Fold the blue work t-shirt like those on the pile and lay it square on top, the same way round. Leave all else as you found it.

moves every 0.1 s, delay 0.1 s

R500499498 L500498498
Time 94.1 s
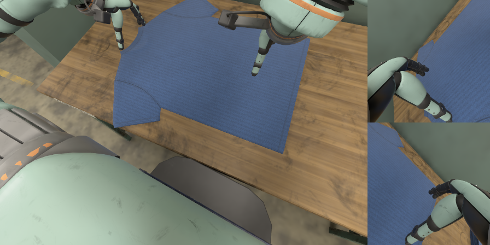C568 R538572313500600500549500587081t513490603i518589604m503590605e591509258 L460578344500600500451500413081t513510603i518411604m503411605e382552297 E528559

E491498
R501498499 E469493
R501498499 E437486
E404478
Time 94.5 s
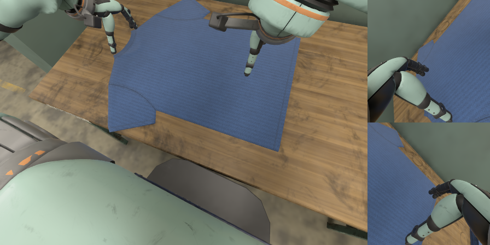C568 R532573316500600500542500591081t513490603i518589604m503590605e589509264 L452578341500600500458500409081t513510603i518411604m503411605e377552288 E524558

E377472
E361468
E358468
E368470
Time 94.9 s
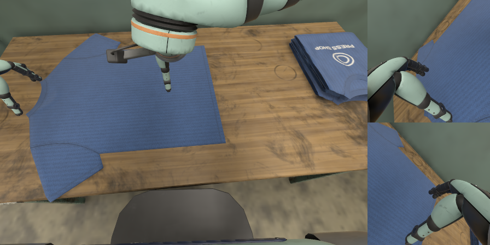C562 R485575319500600500491500600081t513490603i518589604m503590605e560511303 L403580301500600500509500400081t513510603i518411604m503411605e365554218 E494551

E390475
E422482
hold
hold
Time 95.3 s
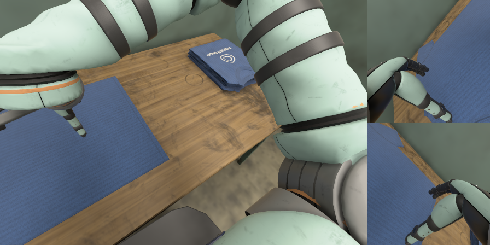C554 R447577302500600500448500586081t513490603i518589604m503590605e521514321 L381583250500600500552500414081t513510603i518411604m503411605e383556158 E467545

hold
hold
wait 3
E505501
E525504
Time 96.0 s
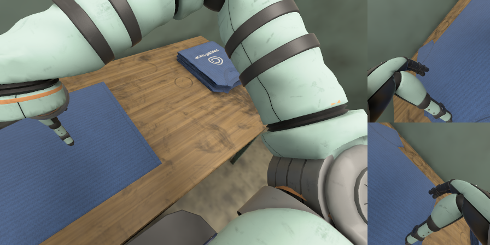C553 R444577300500600500445500584081t513490603i518589604m503590605e517514321 L381583245500600500555500417081t513510603i518411604m503411605e386557154 E465545

E556508
E590513
E615516
E627518
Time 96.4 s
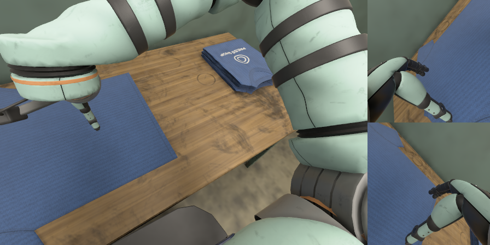C556 R459577310500600500462500593081t513490603i518589604m503590605e535513316 L386582268500600500538500407081t513510603i518411604m503411605e374556177 E476547

E623518
E603515
E569510
hold
